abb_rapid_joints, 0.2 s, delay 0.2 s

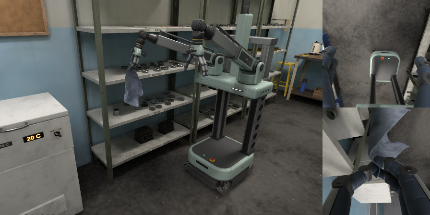R joints 16 108 263 0 -85 -98, 765 -372 1099, 36 -11 -93, 15 99 -5, 0, tips 0 -6 146, 12 4 148, -12 4 147. L joints 0 114 276 0 -114 90, 684 170 1163, 0 0 -100, 0 -100 0, 126, tips 0 75 145, 12 -74 147, -12 -74 147. Torso joints 610. Camera 1621 976 1442, -60 -70 -38, -77 64 2
T_ROB_R: MoveAbsJ [15.7,107.6,262.7,-0.3,-85.4,-97.7], vmax, fine, tool0;
T_ROB_R: g_MoveTo 0.0;
T_ROB_R: Set_thumb [0.0,-5.6,145.8];
T_ROB_R: Set_index [11.5,3.8,147.8];
T_ROB_R: Set_middle [-11.5,4.2,146.9];
T_ROB_L: MoveAbsJ [0.1,114.5,275.6,0.0,-114.5,89.9], vmax, fine, tool0;
T_ROB_L: g_MoveTo 126.1;
T_ROB_L: Set_thumb [0.0,75.1,145.4];
T_ROB_L: Set_index [11.5,-74.1,146.5];
T_ROB_L: Set_middle [-11.5,-74.1,146.5];
Set_torso [610.0];

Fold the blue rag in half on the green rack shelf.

T_ROB_R: MoveAbsJ [15.8,105.9,265.9,-0.1,-83.7,-97.8], vmax, fine, tool0;
T_ROB_R: Set_thumb [0.0,8.6,139.0];
T_ROB_R: Set_index [11.5,-9.9,141.5];
T_ROB_R: Set_middle [-11.5,-6.3,142.0];
